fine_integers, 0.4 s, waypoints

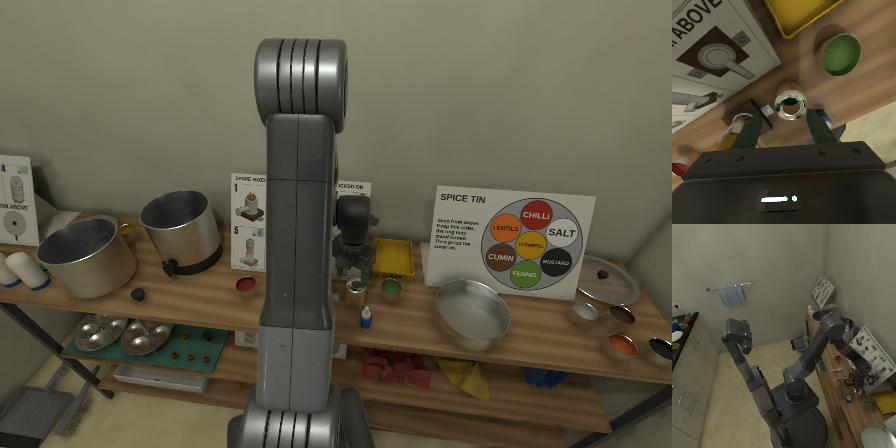R 438 -196 875, 0 0 -100, -73 -68 0, 64. Base. Camera -86 -22 1531, 74 -18 -65, -24 -97 0
43815,-19608,87548,-28805,12533,-74,6392,0,0,0

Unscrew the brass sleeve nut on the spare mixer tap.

45555,-14507,91535,-21254,23187,30,6391,19,-9,-2
